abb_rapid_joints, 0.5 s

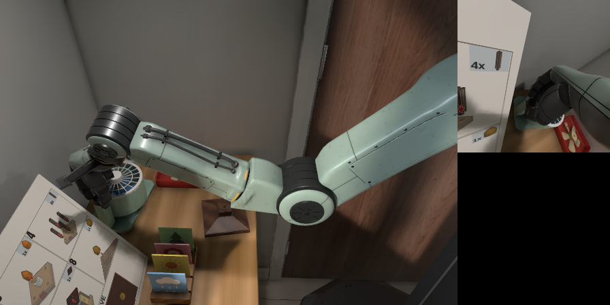R joints 2 36 81 -22 -87 37, 776 -82 865, 1 2 -100, 74 -68 -1, 27, tips 19 33 148, 31 80 150, 8 79 150, -13 49 78. Torso joints 570. Base. Camera 466 412 1426, 3 -76 -65, -100 -4 0
MoveAbsJ [1.9,35.6,80.9,-21.9,-86.7,36.6], vmax, fine, tool0;
g_MoveTo 27.4;
Set_thumb [19.5,33.2,148.5];
Set_index [31.2,80.2,150.0];
Set_middle [8.0,79.2,149.6];
Set_ring [-13.1,48.9,78.0];
Set_torso [570.2];
Set_base [0.0,0.0,0.0];

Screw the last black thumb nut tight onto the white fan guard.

MoveAbsJ [4.3,33.9,83.7,-14.2,-83.1,23.5], vmax, fine, tool0;
g_MoveTo 27.8;
Set_thumb [19.6,32.9,148.5];
Set_index [31.2,79.3,150.5];
Set_middle [8.0,79.3,149.6];
Set_ring [-13.1,48.5,79.8];
Set_base [0.1,0.0,0.0];
